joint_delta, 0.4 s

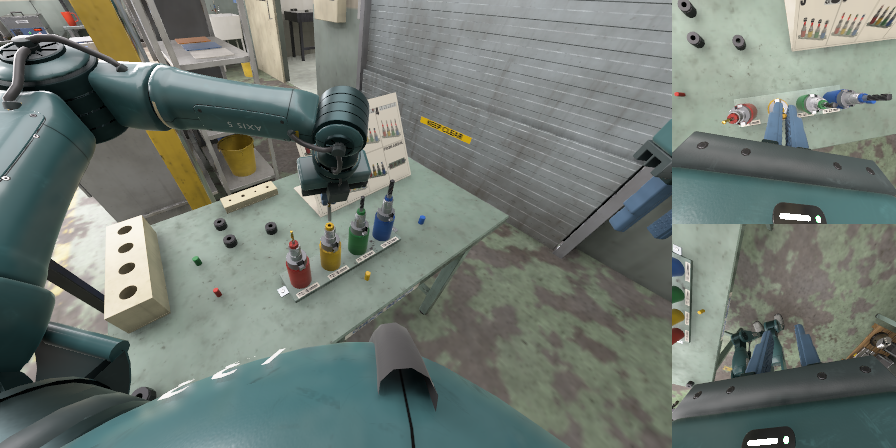R joints 111 67 -88 109 -75 108 -129, 393 -322 1104, 0 0 -100, -12 -99 1, 31. L joints 104 29 -99 112 -104 92 -71, 466 107 1013, 39 19 -90, 44 -90 0, 6. Torso joints 390. Base. Head 12 46. Camera 108 17 1319, 68 14 -72, 21 -98 0

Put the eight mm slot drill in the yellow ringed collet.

R500500500500500501500500 L496501497500495497500494 B500500500 E500500
